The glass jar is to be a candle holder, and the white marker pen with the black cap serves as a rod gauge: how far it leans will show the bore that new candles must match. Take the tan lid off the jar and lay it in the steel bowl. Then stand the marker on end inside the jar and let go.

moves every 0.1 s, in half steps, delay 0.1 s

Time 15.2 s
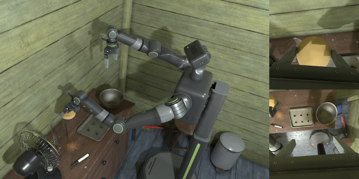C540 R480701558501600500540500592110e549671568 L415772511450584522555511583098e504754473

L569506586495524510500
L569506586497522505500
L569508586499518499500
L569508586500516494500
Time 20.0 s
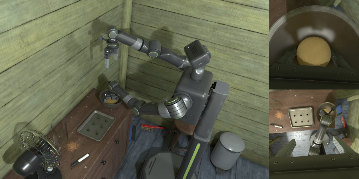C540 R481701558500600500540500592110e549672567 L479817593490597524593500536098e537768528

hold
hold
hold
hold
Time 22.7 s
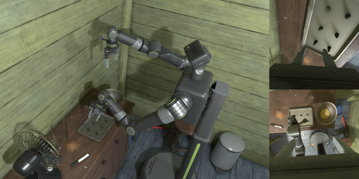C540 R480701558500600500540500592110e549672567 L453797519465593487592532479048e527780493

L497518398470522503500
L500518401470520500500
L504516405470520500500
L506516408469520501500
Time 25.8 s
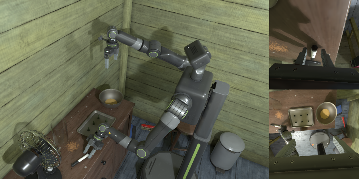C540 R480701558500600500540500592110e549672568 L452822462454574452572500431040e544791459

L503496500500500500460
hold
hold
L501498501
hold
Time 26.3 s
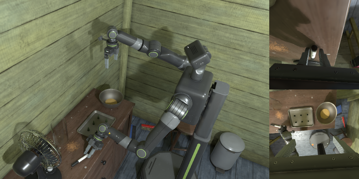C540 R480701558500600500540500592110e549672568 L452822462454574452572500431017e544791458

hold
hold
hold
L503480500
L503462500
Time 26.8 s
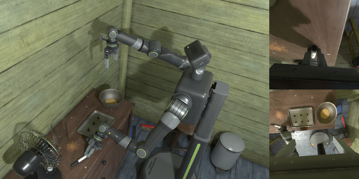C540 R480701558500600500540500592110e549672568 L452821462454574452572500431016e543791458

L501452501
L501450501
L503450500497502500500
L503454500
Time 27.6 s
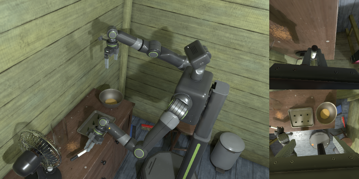C540 R480701558500600500540500592110e549672568 L452807462454574452572500430016e540788456

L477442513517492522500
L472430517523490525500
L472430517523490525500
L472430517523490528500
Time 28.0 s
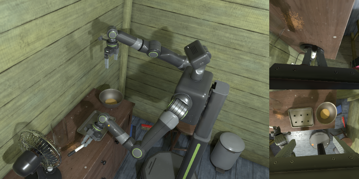C540 R480701558500600500540500592110e549672568 L447796465445572458574520436016e536785454

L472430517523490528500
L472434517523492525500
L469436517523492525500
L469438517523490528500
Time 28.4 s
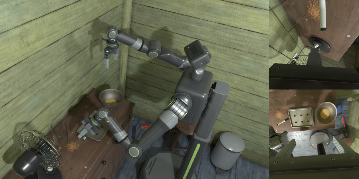C540 R480701558500600500540500592110e549672568 L440781468433567467572545447000e530780451

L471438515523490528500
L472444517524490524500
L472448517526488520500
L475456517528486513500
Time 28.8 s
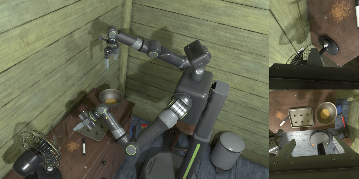C540 R480701558500600500540500592110e549672568 L432767472423558473564569466000e524775452

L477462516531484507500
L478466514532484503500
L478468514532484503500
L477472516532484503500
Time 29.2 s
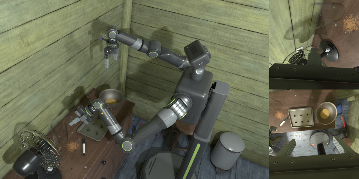C540 R480701558500600500540500592110e549672568 L426760475424561478564576492000e517768454

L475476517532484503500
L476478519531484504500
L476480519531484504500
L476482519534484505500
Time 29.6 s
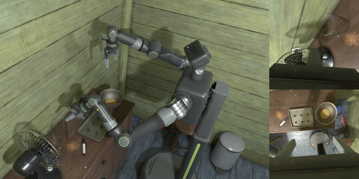C540 R480701558500600500540500592110e549672568 L420756479425564484561577519000e512763457

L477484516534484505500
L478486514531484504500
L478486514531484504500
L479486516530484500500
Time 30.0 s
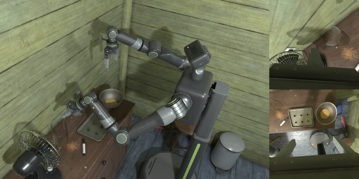C540 R480701558500600500540500592110e549672568 L414753482424565490555571545000e509759459

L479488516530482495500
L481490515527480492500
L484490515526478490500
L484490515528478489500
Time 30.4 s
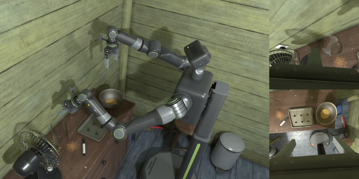C540 R480701558500600500540500592110e549672568 L408751485430571494550555567000e504752463

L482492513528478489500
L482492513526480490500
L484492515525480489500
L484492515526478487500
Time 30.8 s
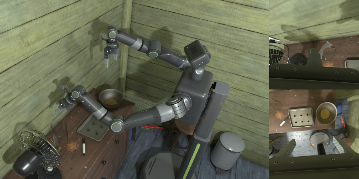C540 R480701558500600500540500592110e549672568 L404750488437578499542535584000e499743468

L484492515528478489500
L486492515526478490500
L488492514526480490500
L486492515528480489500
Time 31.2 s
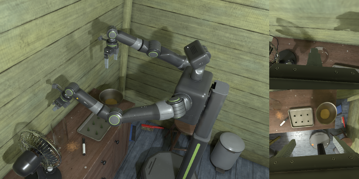C540 R480701558500600500540500592110e549672568 L400750491443582504530516594000e497735472

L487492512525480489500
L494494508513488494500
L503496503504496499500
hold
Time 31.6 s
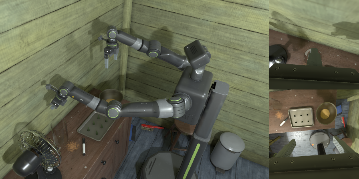C540 R480701558500600500540500592110e549671568 L396749493448585510520500598000e494725476

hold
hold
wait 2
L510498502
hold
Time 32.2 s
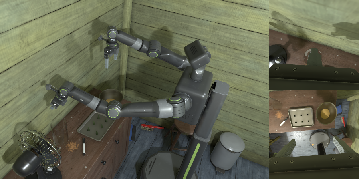C540 R480701558500600500540500592110e549671568 L396749493448585510520500598000e494725475

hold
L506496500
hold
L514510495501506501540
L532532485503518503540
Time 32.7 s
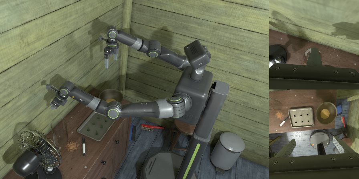C540 R480701558500600500540500592110e549671568 L397749493448585511521500598000e495728474

L548552476503528503540
L557562470504536504540
L561568469504538504530
L562568471505538503500
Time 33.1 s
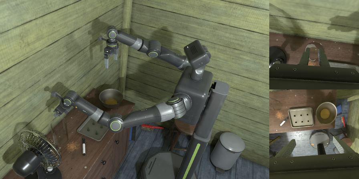C540 R480701558501600500540500592110e549672568 L407761487449583524542499591039e503746457

L559564473505538503500
L557562473505538503500
L557560473504538504500
L555560472504538504500
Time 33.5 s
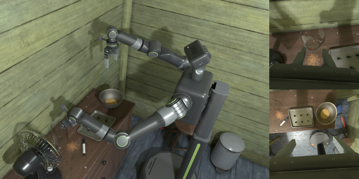C540 R480701558500600500540500592110e549671568 L418774482455581538563498578048e510754445

L555560472505536503500
L557560473505536503500
L560562471504538504500
L561564469504536504500
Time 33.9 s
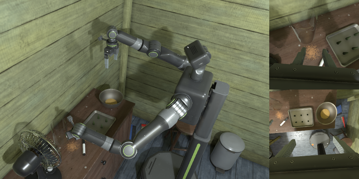C540 R480701558500600500540500592110e549672568 L431790475468578554584498554048e522760432

L560562471504534504500
L552554474504530504500
L545546478503526503500
L539540481501524501500
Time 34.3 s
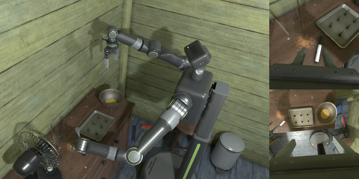C540 R480701558500600500540500592110e549672568 L443803468479575563595500531048e528763427

L530528486501518501500
L516512494
hold
L503496503500500500500
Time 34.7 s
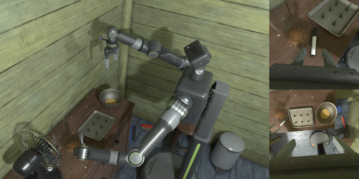C540 R480701558500600500540500592110e549672568 L447809466485574565598500521048e529764427

hold
L503508503500500500492
L501530507
L500542508
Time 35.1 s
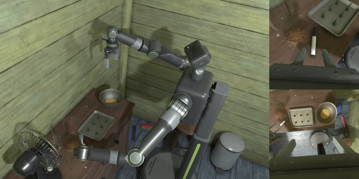C540 R480701558500600500540500592110e549672568 L447812466486574565598500521048e529765428

L500540508
L501532507499500499500
L503522506
L503514506
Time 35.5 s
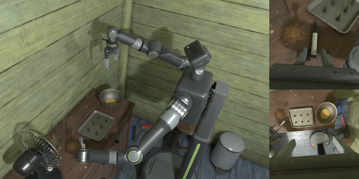C540 R480701558500600500540500592110e549672568 L446820468486574565598499521040e527768433

L504510504
L503506503
L503502500
hold
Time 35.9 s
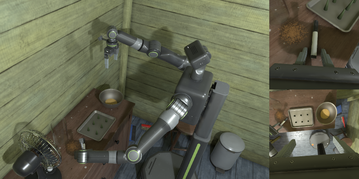C540 R480701558500600500540500592110e549672568 L446822468486574565598499521040e527768434

hold
L504496502501500501460
hold
hold
hold
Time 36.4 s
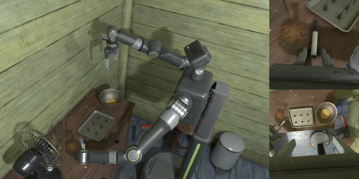C540 R480701558500600500540500592110e549672568 L446822468486574566598500521040e527768434

hold
hold
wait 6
L501496501
hold
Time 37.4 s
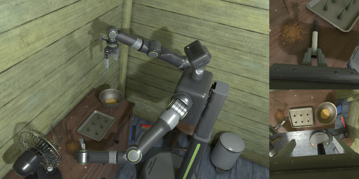C540 R480701558500600500540500592110e549672568 L446822468486574566598500521016e527768434

hold
hold
L504480502
L504462502
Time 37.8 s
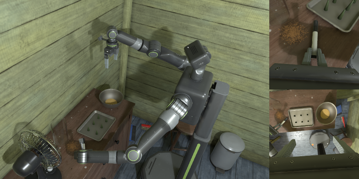C540 R480701558500600500540500592110e549672568 L446822469486574566598500521016e527768434

L504452499
L504450499499502501500
L503450500
L504454502
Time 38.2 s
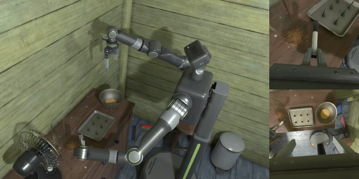C540 R480701558500600500540500592110e549672568 L446812468486575565598501520016e528766430

L504470502
hold
hold
hold
L494470505493508504500
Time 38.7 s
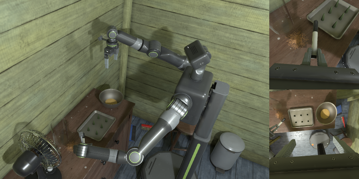C540 R480701558500600500540500592110e549672568 L446807468486574565598500520016e528764428

L485442511487516509500
L479424513482522513500
L477420516481524515500
L474418516479526516500
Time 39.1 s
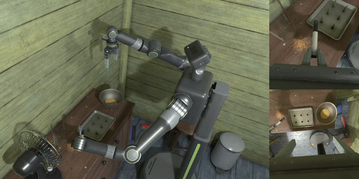C540 R480701558500600500540500592110e549672568 L442795470488580559599509507016e520758431

L474422516479526516500
L474426516479524516500
L474430516479524516500
L474434516479526516500
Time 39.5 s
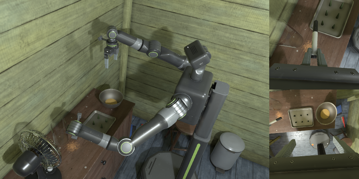C540 R480701558500600500540500592110e549672568 L435778474489587548597521486016e511749438

L472440517481526515500
L474450516481524515500
L478458514479524516500
L479462513479526516500
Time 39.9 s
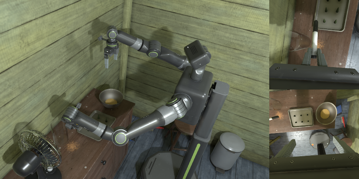C540 R480701558500600500540500592110e549672568 L429768476487592538590526466016e505743446

L477466513481526517500
L475472514479524516500
L474476513479524516500
L475478514479526516500
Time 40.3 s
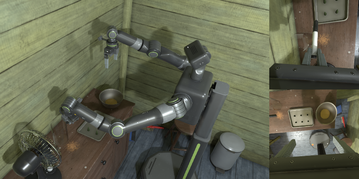C540 R480701558500600500540500592110e549672568 L423761479482595526578530445016e500738454

L475480514479526516500
L475482514481524517500
L477482513481524517500
L475484514479526516500
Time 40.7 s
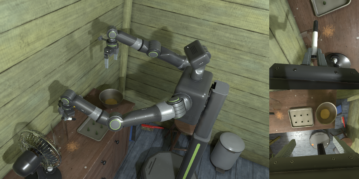C540 R480701558500600500540500592110e549671568 L416756482474595514560528425016e497733464

L474482516479526516500
L472484517479524516500
L472484517481524517500
L472484517481524517500
